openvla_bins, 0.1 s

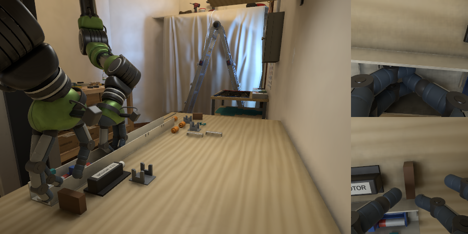R -186 101 349, 0 97 22, -37 21 -91, 32, tips 0 -18 145, 12 49 147, -12 13 147. L -177 104 573, 0 98 21, -36 20 -91, 0, tips 0 0 142, 12 -2 144, -12 1 144. Base. Camera 246, 0 -97 -22

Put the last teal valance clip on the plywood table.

125 127 131 128 140 131 63 128 128 128 128 128 128 128 128 128 128 128 128 128 128 128 1 128 128 128 128 128 128 128 128 128 128 128 128
